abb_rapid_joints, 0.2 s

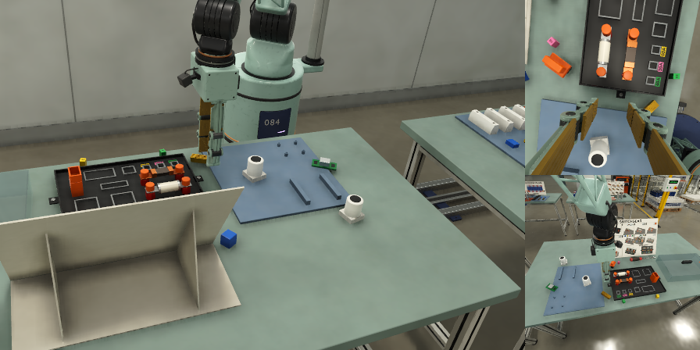R joints 36 29 113 -1 37 55, 580 -405 902, 1 -2 -100, -100 0 -1, 60. Torso joints 5. Base. Camera 1671 -790 1617, -74 37 -56, 38 92 10
MoveAbsJ [36.1,28.7,113.1,-0.8,37.4,54.7], vmax, fine, tool0;
g_MoveTo 59.8;
Set_torso [5.0];
Set_base [0.0,0.0,0.0];

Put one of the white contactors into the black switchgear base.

MoveAbsJ [32.3,27.2,115.7,0.6,36.8,57.3], vmax, fine, tool0;
Set_base [0.0,-0.1,0.0];
